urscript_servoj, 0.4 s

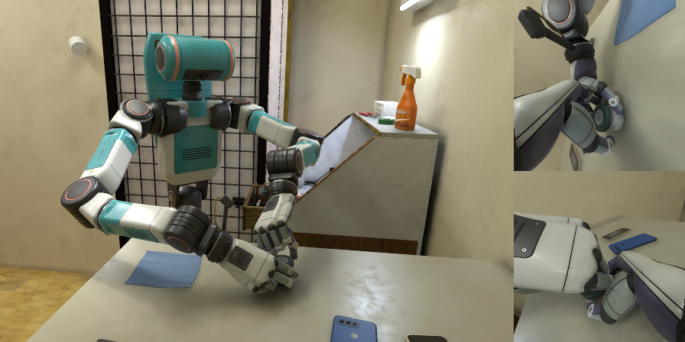R joints 54 40 -47 77 -89 42 -154, 667 -131 23, -3 79 -61, 100 4 0, 41, tips 13 16 122, 24 72 123, 6 73 123, -8 29 64, -17 31 56. L joints 81 9 -79 70 63 -51 -24, 659 -127 46, 46 9 -89, -21 98 0, 40, tips 14 -8 122, 15 -91 122, 6 -35 82, -8 -31 74, -18 -31 66. Torso joints 380. Camera 1151 -595 426, -75 60 -27, 62 78 2
servoj([0.9442, 0.6970, -0.8226, 1.3358, -1.5517, 0.7410, -2.6864]) # right
rq_move(142) # right
set_thumb([0.013, 0.016, 0.122]) # right
set_index([0.024, 0.072, 0.123]) # right
set_middle([0.006, 0.073, 0.123]) # right
set_ring([-0.008, 0.029, 0.064]) # right
set_little([-0.017, 0.031, 0.056]) # right
servoj([1.4212, 0.1536, -1.3740, 1.2281, 1.0991, -0.8829, -0.4155]) # left
rq_move(147) # left
set_thumb([0.014, -0.008, 0.122]) # left
set_index([0.015, -0.091, 0.122]) # left
set_middle([0.006, -0.035, 0.082]) # left
set_ring([-0.008, -0.031, 0.074]) # left
set_little([-0.018, -0.031, 0.066]) # left
set_torso([0.380])

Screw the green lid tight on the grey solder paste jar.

servoj([0.9439, 0.6952, -0.8253, 1.3351, -1.5576, 0.7373, -2.6840]) # right
rq_move(183) # right
set_thumb([0.014, 0.031, 0.119]) # right
set_index([0.023, 0.064, 0.122]) # right
set_middle([0.006, 0.067, 0.122]) # right
set_ring([-0.008, 0.029, 0.063]) # right
set_little([-0.016, 0.031, 0.057]) # right
servoj([1.4390, 0.1499, -1.3645, 1.2283, 1.1107, -0.9022, -0.4173]) # left
rq_move(143) # left
set_index([0.014, -0.093, 0.121]) # left
set_middle([0.006, -0.036, 0.086]) # left
set_ring([-0.009, -0.031, 0.078]) # left
set_little([-0.018, -0.032, 0.070]) # left
